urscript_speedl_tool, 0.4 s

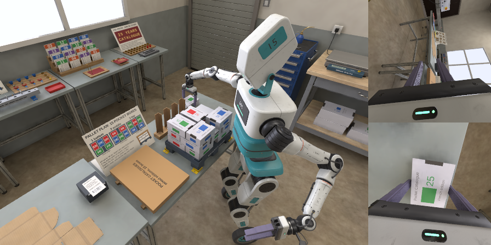R 45 1084 1606, 0 100 0, -74 0 67, 122. L 277 966 395, -98 18 -13, -17 -98 -2, 46. Base. Camera 1122, 0 64 77, 100 0 0

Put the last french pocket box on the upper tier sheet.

speedl(in_tool([0.001, 0.000, 0.000, 0.00, 0.00, 0.00]), a=5) # right
rq_move(54) # right
speedl(in_tool([0.000, 0.000, 0.000, 0.00, 0.00, 0.00]), a=5) # left
rq_move(164) # left
set_base([0.000, 0.000, 0.000])
